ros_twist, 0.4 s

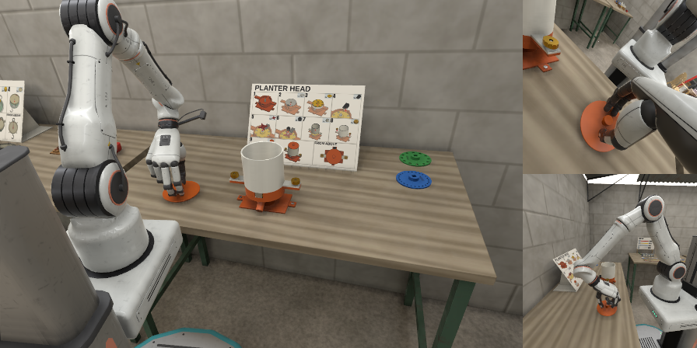R 431 -10 31, 0 0 -100, -100 -9 0, 42, tips 21 35 177, 34 98 178, 9 98 178, -14 57 94, -30 55 84. Base. Camera -460 -455 627, 84 15 -52, 13 -99 -7

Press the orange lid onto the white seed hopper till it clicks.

twist: {linear: {x: 0.000, y: 0.000, z: 0.006}, angular: {x: 0.00, y: 0.00, z: 0.00}}
gripper: {position: 0.038}
thumb: {thumb_x: -0.001, thumb_y: 0.006, thumb_z: 0.000}
index: {index_x: 0.000, index_y: -0.005, index_z: 0.000}
middle: {middle_x: 0.000, middle_y: -0.007, middle_z: 0.000}
ring: {ring_x: 0.000, ring_y: 0.000, ring_z: 0.000}
little: {little_x: 0.000, little_y: 0.000, little_z: 0.000}
cmd_vel: {linear: {x: 0.000, y: 0.000}, angular: {z: 0.000}}
